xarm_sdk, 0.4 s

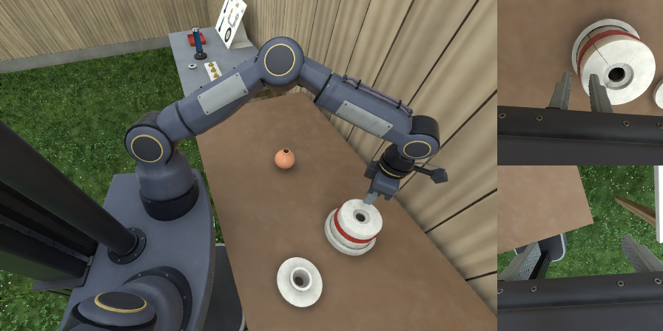R 375 -425 255, 0 0 -100, 0 -100 0, 110. L 619 77 137, -2 -2 -100, -58 -82 3, 24. Base. Camera 265 -208 681, 4 61 -79, 100 -8 -2
right.set_servo_cartesian([374.9, -424.6, 255.1, -179.9, 0.1, 0.0])
right.set_gripper_position(850)
left.set_servo_cartesian([619.0, 76.9, 137.3, 178.5, 0.3, -35.4])
left.set_gripper_position(183)
base.move(0.0, 0.0, 0.0)

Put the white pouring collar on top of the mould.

right.set_servo_cartesian([375.1, -424.6, 255.1, -180.0, 0.0, 0.0])
left.set_servo_cartesian([583.8, 48.4, 161.0, 179.0, 0.7, -33.4])
left.set_gripper_position(344)
base.move(0.2, 0.0, 0.0)
